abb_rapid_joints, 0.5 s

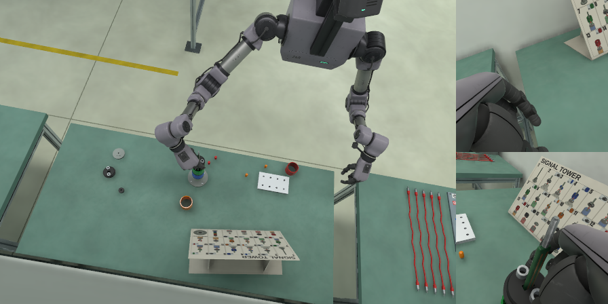R joints 35 35 76 70 -99 -29, 546 -402 215, -25 26 -93, 77 64 -3, 34, tips 17 13 124, 23 79 126, 5 45 63, -12 43 56, -28 40 51. L joints 1 16 122 24 -83 23, 469 279 160, -1 -30 -95, -99 -10 4, 14, tips 15 -26 125, 22 -67 126, 5 -43 74, -11 -40 66, -27 -37 59. Torso joints 481. Base. Camera 1042 -317 1452, -42 3 -91, -15 98 10
T_ROB_R: MoveAbsJ [35.4,34.9,76.2,69.6,-98.8,-29.2], vmax, fine, tool0;
T_ROB_R: g_MoveTo 33.9;
T_ROB_R: Set_thumb [17.0,13.5,124.5];
T_ROB_R: Set_index [23.4,79.3,125.5];
T_ROB_R: Set_middle [5.0,45.4,62.6];
T_ROB_R: Set_ring [-11.8,43.1,55.6];
T_ROB_R: Set_little [-27.8,40.3,50.9];
T_ROB_L: MoveAbsJ [0.9,16.2,121.8,23.6,-83.2,22.7], vmax, fine, tool0;
T_ROB_L: g_MoveTo 14.0;
T_ROB_L: Set_thumb [15.2,-26.1,124.6];
T_ROB_L: Set_index [22.2,-67.0,125.6];
T_ROB_L: Set_middle [5.0,-43.3,74.0];
T_ROB_L: Set_ring [-11.3,-40.1,66.1];
T_ROB_L: Set_little [-27.0,-37.3,59.0];
Set_torso [480.9];
Set_base [0.0,0.0,0.0];

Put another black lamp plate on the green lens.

T_ROB_R: MoveAbsJ [33.7,32.8,71.3,66.9,-94.8,-34.6], vmax, fine, tool0;
T_ROB_R: g_MoveTo 18.7;
T_ROB_R: Set_thumb [19.8,34.7,121.3];
T_ROB_R: Set_index [21.4,57.9,121.5];
T_ROB_R: Set_middle [5.0,45.0,63.0];
T_ROB_R: Set_ring [-11.7,43.2,55.6];
T_ROB_R: Set_little [-27.6,40.4,50.9];
T_ROB_L: g_MoveTo 14.2;
T_ROB_L: Set_thumb [15.3,-26.1,124.6];
T_ROB_L: Set_index [22.5,-67.1,125.6];
T_ROB_L: Set_middle [5.0,-43.3,74.1];
T_ROB_L: Set_ring [-11.4,-40.4,66.1];
T_ROB_L: Set_little [-27.3,-37.2,59.1];
Set_base [0.1,0.0,0.0];
